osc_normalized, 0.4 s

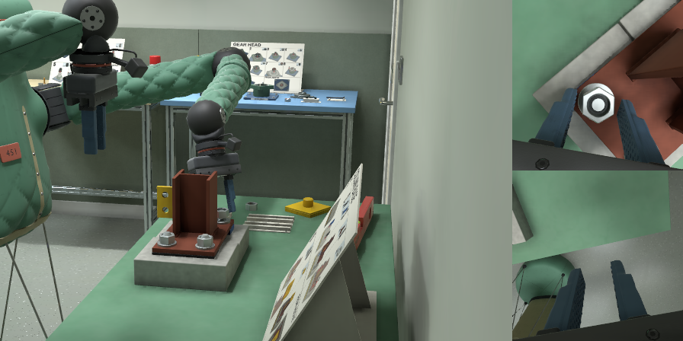R 658 -520 335, 0 0 -100, 14 -99 0, 28. L 723 -77 102, 27 -26 -93, -70 -71 0, 43. Camera 1267 -1611 602, -28 93 -24, 96 29 2

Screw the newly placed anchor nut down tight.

[0.000, 0.000, 0.000, 0.000, 0.000, 0.000, 0.49, 0.003, -0.002, 0.004, -0.001, 0.004, 0.249, 0.23]
